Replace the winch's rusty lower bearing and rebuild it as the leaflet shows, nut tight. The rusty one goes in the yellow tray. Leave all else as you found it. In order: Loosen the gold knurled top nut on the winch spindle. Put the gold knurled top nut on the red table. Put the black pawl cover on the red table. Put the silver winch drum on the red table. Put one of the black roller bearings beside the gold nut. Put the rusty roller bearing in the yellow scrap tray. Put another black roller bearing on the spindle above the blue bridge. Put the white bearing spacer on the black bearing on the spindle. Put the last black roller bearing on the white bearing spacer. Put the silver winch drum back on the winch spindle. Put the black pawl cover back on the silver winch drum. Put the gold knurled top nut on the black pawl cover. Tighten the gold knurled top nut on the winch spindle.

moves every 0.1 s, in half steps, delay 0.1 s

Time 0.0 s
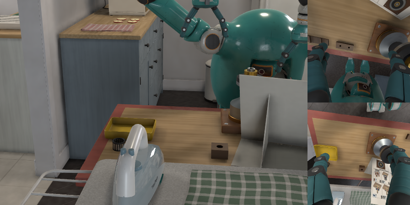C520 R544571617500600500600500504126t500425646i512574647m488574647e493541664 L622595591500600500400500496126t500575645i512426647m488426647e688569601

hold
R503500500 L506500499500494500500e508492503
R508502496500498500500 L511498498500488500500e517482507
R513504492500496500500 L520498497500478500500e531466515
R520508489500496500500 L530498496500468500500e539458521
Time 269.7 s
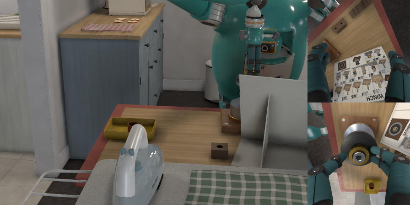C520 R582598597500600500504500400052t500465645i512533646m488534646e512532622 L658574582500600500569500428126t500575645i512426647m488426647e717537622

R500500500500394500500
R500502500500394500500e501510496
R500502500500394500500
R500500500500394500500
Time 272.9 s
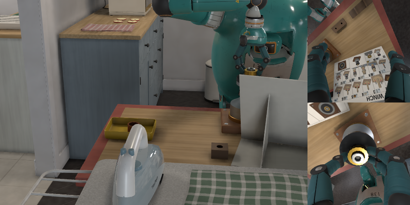C520 R582598597500600500418500557039t500469646i512525647m488525647e510546618 L658574582500600500569500428126t500575645i512426647m488426647e717537622

Rt500531487i500479492m500479492
Rt500529488
Rt500529488i500478492m500478492
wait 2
R500498500500522500500
R500498500500548500500e500490503
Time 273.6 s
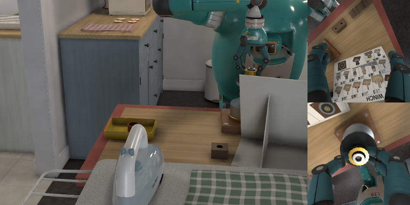C520 R582598597500600500418500557034t500473645i512524646m488524646e510546618 L658574582500600500569500428126t500575645i512426647m488426647e717537622

R500500500500574500500
R500500503500594500500
R499500502500604500500e499486504
R500500500500606500500
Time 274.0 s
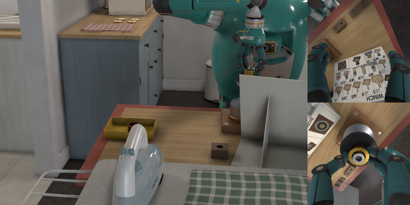C520 R582598597500600500457500590034t500473645i512524646m488524646e511544618 L658574582500600500569500428126t500575645i512426647m488426647e717537623

R500500500500606500500
R500500500500606500500e502486504
R500500500500606500500
R500500500500606500500
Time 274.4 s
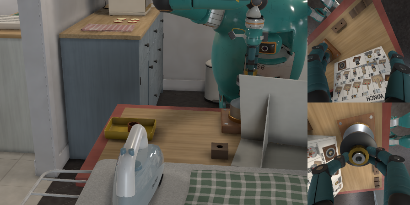C520 R582599597500600500534500594034t500473645i512524646m488524646e511541619 L658574582500600500570500428126t500575645i512426647m488426647e717537623

R500500500500606500500e499486504
R500500500500606500500
R499500502500606500500
R500500500500606500500e502486504
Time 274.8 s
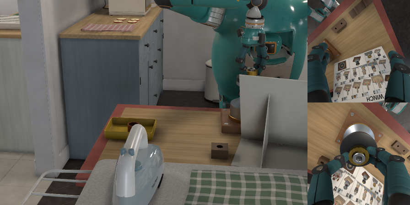C520 R582599597500600500591500541034t500473645i512524646m488524646e511538620 L658574582500600500569500428126t500575645i512426647m488426647e717538622

R498500499500606500500
R498500499500606500500
R498500499500606500500e502486504
R500500500500606500500
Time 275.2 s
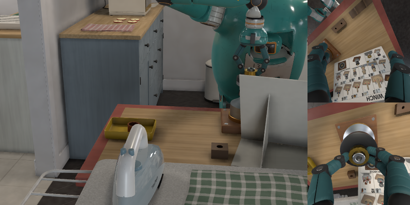C520 R582599597500600500593500463034t500473645i512524646m488524646e511536621 L658574582500600500569500428126t500575645i512426647m488426647e717537622

R500500500500606500500
R498500499500606500500e504484508
R497500500500606500500
R499500502502606501500
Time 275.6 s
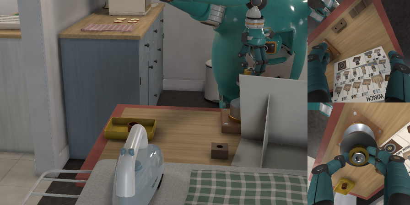C520 R582599597500600500538500408034t500473645i512524646m488524646e512533622 L658574582500600500569500428126t500575645i512426647m488426647e717537622

R497500500502606501500
R497500500500606500500e507484505
R499500502500606500500
R500500500500606500500
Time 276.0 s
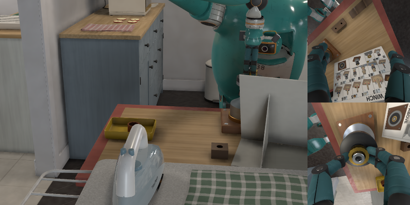C520 R582599597500600500460500408034t500473645i512524646m488524646e513530622 L658574582500600500570500428126t500575645i512426647m488426647e717537622

R498500499500606500500
R497500500500604500500e505484506
R499500502500584500500
R499500502500560500500
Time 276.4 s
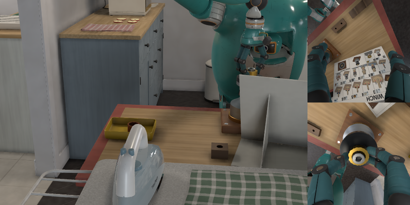C520 R582599597500600500407500464034t500473645i512524646m488524646e513527623 L658574582500600500569500428126t500575645i512426647m488426647e717537622

R499500502500532500500
hold
hold
hold
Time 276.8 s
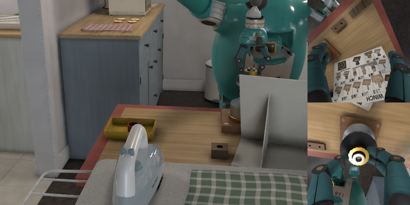C520 R582599597500600500400500492034t500473645i512524646m488524646e514526624 L658574582500600500569500428126t500575645i512426647m488426647e717537622

hold
Rt500515496i500488497m500489497
Rt500501500i500499500m500499500
Rt500499500i500501500m500501500
R500500500t500498500i500503500m500503500
R500500500t500497500i500504500m500504500
Rt500495500i500508500m500507500
Rt500494500
Rt500497500
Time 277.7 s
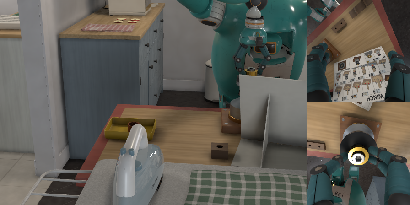C520 R582599597500600500400500491044t500468645i512529647m488529646e514526624 L658574582500600500569500428126t500575645i512426647m488426647e717537622

Rm500502500
hold
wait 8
R500500500500478500500
R500500500500452500500
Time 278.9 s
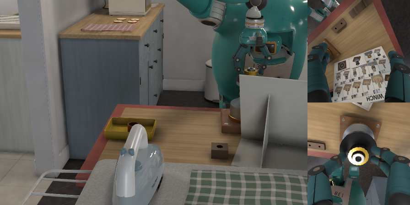C520 R582599597500600500400500491052t500465645i512534646m488533646e514526624 L658574582500600500569500428126t500575645i512426647m488426647e717537622

R500500500500426500500e500506497
R500500500500406500500
R500498500500398500500
R500500500502396501500
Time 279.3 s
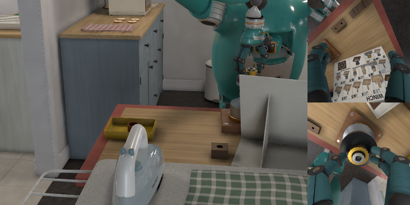C520 R582598597500600500418500442052t500465645i512534646m488533646e513528623 L658574582500600500569500428126t500575645i512426647m488426647e717537622

R500500500500394500500e497508498
R500502500500392500500
R500500500500394500500
R500502500500394500500
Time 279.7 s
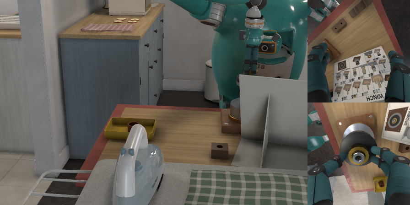C520 R582598597500600500484500401052t500465645i512534646m488533646e512530622 L658573582500600500569500428126t500575645i512426647m488426647e717537623

R500500500500396500500e497510498
R500498500500396500500
R500498500500394500500
R500500500500394500500
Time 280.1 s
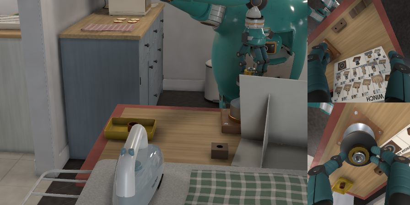C520 R582599597500600500559500419052t500465645i512534646m488533646e512534621 L658574582500600500569500428126t500575645i512426647m488426647e717538622

R500502500500394500500e500506497
R500500500500394500500
R500498500500394500500
R500502500500394500500
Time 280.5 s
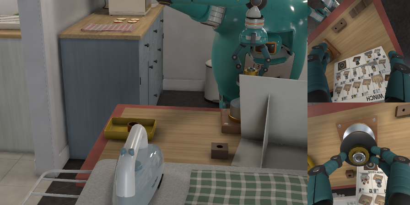C520 R582598597500600500599500487052t500465645i512534646m488533646e511536621 L658574582500600500569500428126t500575645i512426647m488426647e717537622

R500502500499394502500
R500502500499394502500e501510496
R500500500500396500500
R500500500500394500500
